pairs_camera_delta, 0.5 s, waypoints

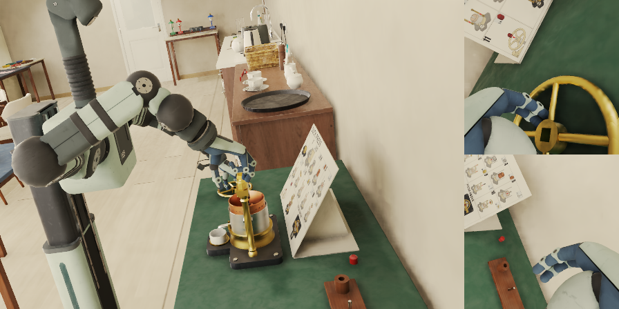R 2 54 945, 16 93 35, 90 -28 34, 46, tips 12 10 104, 20 68 106, 5 69 105, -9 34 55. L 11 136 1793, 15 92 35, -90 -2 44, 47, tips 13 -10 105, 20 -69 105, 6 -69 105, -8 -34 56. Base. Camera 759, -15 -93 -34

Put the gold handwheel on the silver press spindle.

R: position x=+0 y=+0 z=+0 grip=+1 index index_x=+0 index_y=+0 index_z=+0 middle middle_x=+0 middle_y=+0 middle_z=+0 ring ring_x=+0 ring_y=+0 ring_z=+0 | L: position x=+0 y=+0 z=-3 grip=-2 thumb thumb_x=+0 thumb_y=-2 thumb_z=+0 index index_x=+0 index_y=+1 index_z=+0 middle middle_x=+0 middle_y=+2 middle_z=+0 ring ring_x=+0 ring_y=+0 ring_z=+0 | base forward=+0 left=+0 turn_left=+0.0
